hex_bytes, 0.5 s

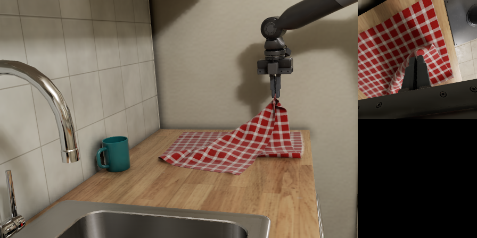R 320 203 1243, 3 100 8, 90 1 -44, 3. Camera 369, -2 21 98, 100 7 0

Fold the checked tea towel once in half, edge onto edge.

9F387CB507E070A83EF40
